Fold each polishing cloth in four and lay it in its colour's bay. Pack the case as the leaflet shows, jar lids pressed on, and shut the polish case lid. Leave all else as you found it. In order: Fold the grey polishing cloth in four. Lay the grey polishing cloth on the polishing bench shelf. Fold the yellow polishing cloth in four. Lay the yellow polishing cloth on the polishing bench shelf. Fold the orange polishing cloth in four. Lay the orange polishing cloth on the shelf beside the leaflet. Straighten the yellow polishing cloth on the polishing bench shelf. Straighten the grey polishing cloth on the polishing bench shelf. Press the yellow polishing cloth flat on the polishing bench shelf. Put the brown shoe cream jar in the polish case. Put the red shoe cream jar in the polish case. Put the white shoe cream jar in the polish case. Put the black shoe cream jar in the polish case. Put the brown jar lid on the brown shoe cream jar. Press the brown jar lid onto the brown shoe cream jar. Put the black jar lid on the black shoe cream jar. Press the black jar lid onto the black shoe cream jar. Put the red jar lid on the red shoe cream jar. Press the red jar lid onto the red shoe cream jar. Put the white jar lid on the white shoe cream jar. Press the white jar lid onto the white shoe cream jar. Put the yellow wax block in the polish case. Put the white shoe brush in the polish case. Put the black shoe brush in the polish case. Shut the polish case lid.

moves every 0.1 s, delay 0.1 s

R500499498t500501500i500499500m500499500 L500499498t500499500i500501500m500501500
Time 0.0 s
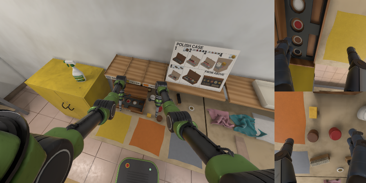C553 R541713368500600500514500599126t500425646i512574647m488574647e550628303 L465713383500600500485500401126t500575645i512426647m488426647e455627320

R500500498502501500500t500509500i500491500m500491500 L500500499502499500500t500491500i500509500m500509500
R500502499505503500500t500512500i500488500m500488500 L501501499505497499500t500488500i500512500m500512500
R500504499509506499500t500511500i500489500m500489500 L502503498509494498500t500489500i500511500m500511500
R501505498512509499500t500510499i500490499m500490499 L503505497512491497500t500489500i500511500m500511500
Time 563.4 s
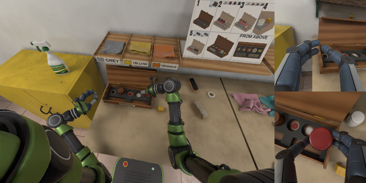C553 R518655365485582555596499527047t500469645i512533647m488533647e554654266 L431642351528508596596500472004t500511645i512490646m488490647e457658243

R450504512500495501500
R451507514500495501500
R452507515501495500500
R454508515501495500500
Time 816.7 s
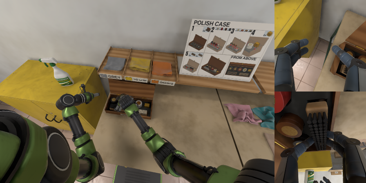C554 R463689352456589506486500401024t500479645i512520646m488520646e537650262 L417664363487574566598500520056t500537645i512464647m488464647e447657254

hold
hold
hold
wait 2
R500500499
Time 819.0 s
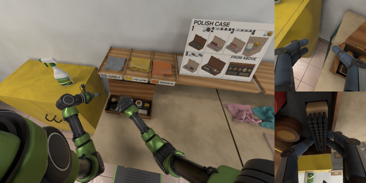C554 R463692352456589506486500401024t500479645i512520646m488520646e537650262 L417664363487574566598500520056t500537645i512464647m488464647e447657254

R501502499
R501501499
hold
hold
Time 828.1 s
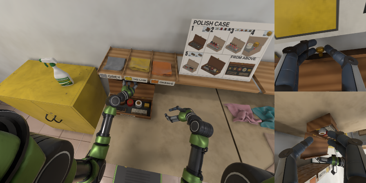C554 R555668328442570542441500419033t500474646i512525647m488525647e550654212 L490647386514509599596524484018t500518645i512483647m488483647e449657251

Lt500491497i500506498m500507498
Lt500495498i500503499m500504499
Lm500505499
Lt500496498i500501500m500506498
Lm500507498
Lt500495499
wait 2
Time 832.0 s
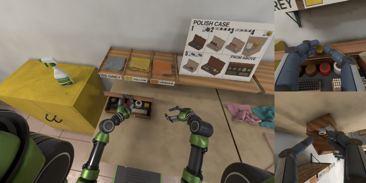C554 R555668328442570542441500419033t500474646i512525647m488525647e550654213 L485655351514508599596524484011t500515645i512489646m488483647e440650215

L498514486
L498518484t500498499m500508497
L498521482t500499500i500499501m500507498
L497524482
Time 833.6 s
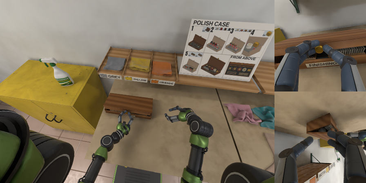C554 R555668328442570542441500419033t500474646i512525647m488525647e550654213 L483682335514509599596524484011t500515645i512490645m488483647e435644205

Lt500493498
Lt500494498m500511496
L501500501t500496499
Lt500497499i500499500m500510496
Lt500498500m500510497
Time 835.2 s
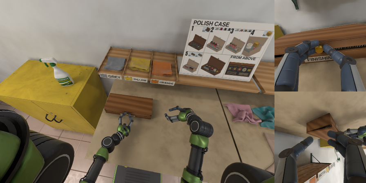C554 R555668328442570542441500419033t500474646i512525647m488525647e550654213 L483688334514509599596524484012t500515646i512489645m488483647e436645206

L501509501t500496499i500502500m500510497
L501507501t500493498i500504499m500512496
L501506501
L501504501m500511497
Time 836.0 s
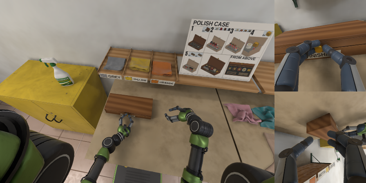C553 R553668329442570543440500420033t500474646i512525647m488525647e547654213 L481692335515508599596524483010t500513645i512491645m488482647e433646209

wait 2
Lt500499500i500499500m500504499
Lt500500499i500501500m500501500
Lt500502500i500499500m500499500
Lt500503500i500497500m500497500
Lt500504500i500495500m500496500
Lt500509500i500489500m500493499
Lt500509500i500484501m500492499
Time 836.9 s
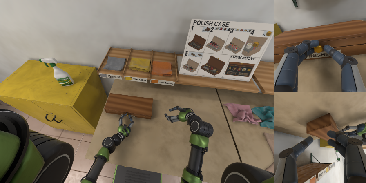C554 R555668329442570542441500419033t500474646i512525647m488525647e550654213 L483693335515508599596524484017t500517645i512488645m488478648e436646208

R500500500 Li500484501m500497499
Lt500504500i500491501
L500500500i500498501
Li500502501
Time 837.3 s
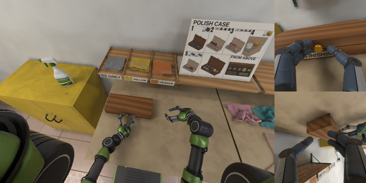C554 R555668328442570542441500419033t500474646i512525647m488525647e550654212 L483693335514509599596524484036t500526645i512472646m488474647e436646208

Lm500501500
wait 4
L500500500
hold
hold
R503498499t500492500i500508500m500508500 L498498493t500509500i500491500m500492500
R507497499t500483500i500516500m500516500 L497496485t500517500i500483500m500483500
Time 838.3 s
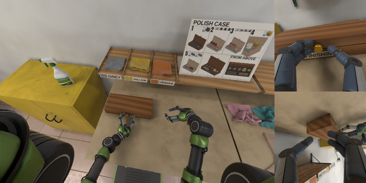C554 R555668328442570542441500419033t500474646i512525647m488525647e550654213 L483693335514508599596524484035t500526645i512475647m488475647e436646208

R511495498t500476500i500524500m500524500 L496491477499500499500t500524500i500476500m500476500
R514494496t500473500i500527500m500527500 L495486473498500498500t500527500i500473500m500472500
R515494495t500472500i500528500m500527500 L494480472497500497500t500528500i500472500m500471500
R516493496t500475500i500524500m500524500 L494475473495500497500t500526499i500478500m500478500
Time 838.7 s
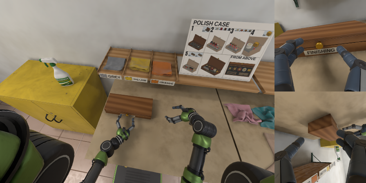C554 R559666328442570542441500419085t500448646i512550648m488551647e549654214 L482690328515510598596523483087t500553646i512449647m488448647e434643203

R516493496t500484500 L495470476494500496500t500518500i500485500m500485500
R517493497t500490499i500511499m500512499 L495467480492499496500i500490499m500490499
R517494497 L494464484492499496500t500503500
R517494497 L494463486491499496500
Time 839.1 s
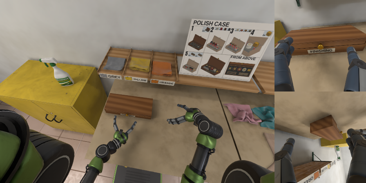C554 R564664327442570543441500419126t500426646i512572647m488572647e549655216 L480681320515517597597518482126t500575646i512428647m488427647e430636194

R517493496 L493461489491498496500
R516493496 L494461491490498496500
R513494497 L494466494492498496500
R510496498 L495474496494499497500
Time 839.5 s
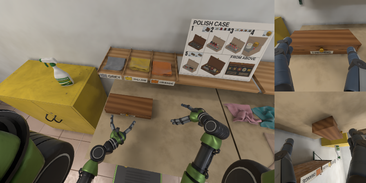C554 R570662326442570543441500419126t500425645i512574647m488575646e548656220 L478669317514526595598511482126t500575646i512427647m488426646e431630187

L497484498496500498500
L499492499498500499500
hold
hold
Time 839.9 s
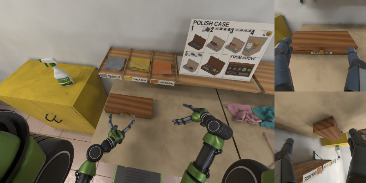C554 R571661325442570542441500419126t500425645i512574647m488575646e549656221 L477664316514530594598509482126t500575646i512427647m488426646e435628184

hold
hold
hold
hold
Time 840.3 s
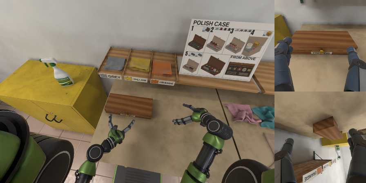C554 R571661325442570542441500419126t500425645i512574647m488575646e549656221 L477664316514530594598508482126t500575646i512427647m488426646e435628184

R500500500
hold
hold
hold
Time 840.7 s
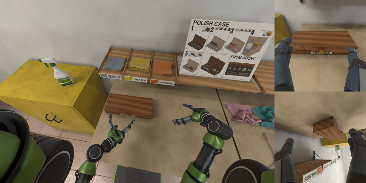C554 R571661325442570542441500419126t500425645i512574647m488575646e549656221 L477664316514530594598508483126t500575646i512427647m488426646e435628184

R500500500
hold
hold
hold
R500500500
done
